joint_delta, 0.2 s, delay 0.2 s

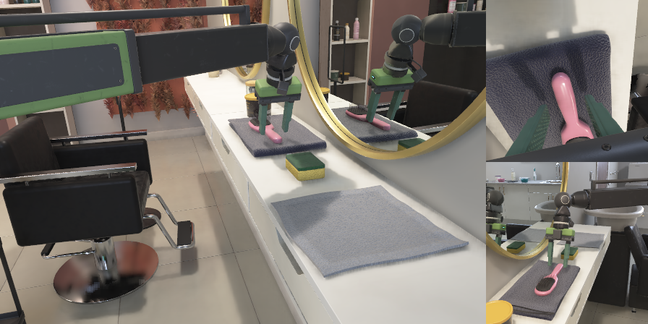R joints -34 301 18 -79 -59, 728 553 55, -1 36 -93, -100 -2 0, 54. Torso joints 694. Camera 429 -451 358, 19 91 -36, 97 -22 -5

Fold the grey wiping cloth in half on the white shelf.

R564430544547517497 T501
